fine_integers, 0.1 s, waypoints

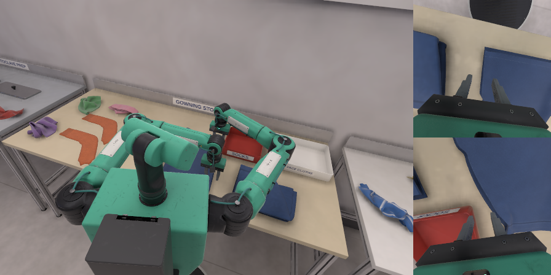R 671 -222 89, 0 1 -100, 28 96 1, 40. L 397 -190 82, 0 0 -100, 26 97 0, 47. Base. Camera -330 -134 901, 78 -1 -62, 4 -100 7
67132,-22175,8898,4451,31065,90,3968,39740,-18999,8194,4033,31102,-62,4693,0,0,0

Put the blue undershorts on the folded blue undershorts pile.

67009,-22288,9079,4384,31163,154,4268,42020,-14444,8795,1536,31328,-37,4693,6,-3,1
